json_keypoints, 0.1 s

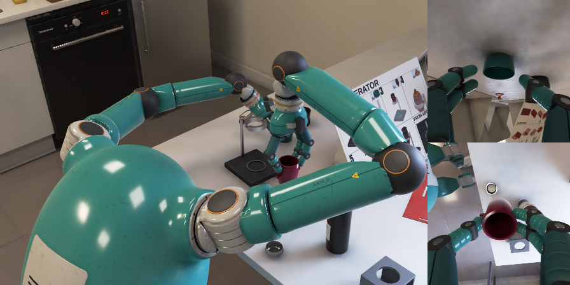R 330 -196 272, 0 0 -100, 96 -26 0, 38, tips 0 -28 145, 12 27 146, -12 28 146. L 750 115 40, 44 -45 -78, 71 70 -1, 59, tips 0 38 145, 12 -38 146, -12 -38 146. Base. Camera -505 -761 979, 61 58 -54, 66 -75 -6
{"right": {"points": [330.4, -195.5, 392.0, 301.9, -187.8, 272.1, 358.2, -203.2, 271.9], "thumb": [0.0, -27.8, 145.0], "index": [11.5, 27.1, 146.2], "middle": [-11.5, 28.1, 146.5]}, "left": {"points": [697.7, 169.4, 133.5, 778.4, 142.8, 40.0, 722.2, 87.1, 40.8], "thumb": [0.0, 38.2, 145.3], "index": [11.5, -38.0, 146.3], "middle": [-11.5, -38.0, 146.3]}, "base": [0.0, 0.0, 0.000]}

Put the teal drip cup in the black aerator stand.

{"right": {"points": [330.2, -195.4, 392.3, 308.7, -189.6, 272.3, 351.0, -201.2, 272.2], "thumb": [0.0, -9.0, 139.0], "index": [11.5, 12.9, 142.3], "middle": [-11.5, 12.4, 142.5]}, "left": {"points": [701.3, 165.9, 120.6, 784.6, 142.0, 27.2, 723.7, 81.4, 27.9], "thumb": [0.0, 41.3, 145.6], "index": [11.5, -40.8, 146.6], "middle": [-11.5, -40.8, 146.6]}, "base": [-0.1, -0.1, 0.000]}
